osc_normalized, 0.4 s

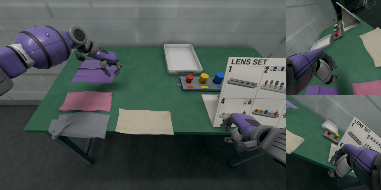R 382 -232 104, 5 0 -100, 100 0 5, 20, tips 15 29 124, 24 64 125, 6 65 125, -10 40 66. L 593 269 115, 0 0 -100, -57 82 0, 20, tips 15 -29 124, 24 -65 125, 6 -64 125, -10 -40 66. Base. Head 12 50. Camera 138 17 540, 63 13 -77, 21 -98 0

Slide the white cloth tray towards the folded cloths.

[0.000, 0.000, 0.000, 0.000, 0.000, 0.000, 0.58, 0.000, 0.000, 0.000, 0.000, 0.000, 0.000, 0.000, 0.000, 0.000, 0.000, 0.000, 0.000, 0.000, 0.000, 0.000, 0.000, 0.000, 0.000, 0.57, 0.000, 0.000, 0.000, 0.000, 0.000, 0.000, 0.000, 0.000, 0.000, 0.000, 0.000, 0.000, 0.680, 0.003, -0.357, 0.000, 0.000]
